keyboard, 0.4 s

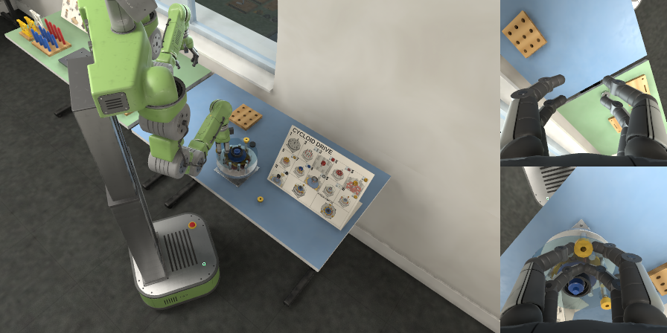R -81 1321 1155, 0 100 0, -19 0 98, 20, tips 18 -18 147, 18 18 147, -18 6 142, -18 -6 142. L -269 1112 1521, 1 100 0, -96 1 -28, 56, tips 19 36 146, 18 -36 146, -18 -36 146, -18 36 146. Base. Camera 1462, 3 78 63, 100 -4 0

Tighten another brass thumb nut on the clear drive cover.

R> a5 s13 e48 x15
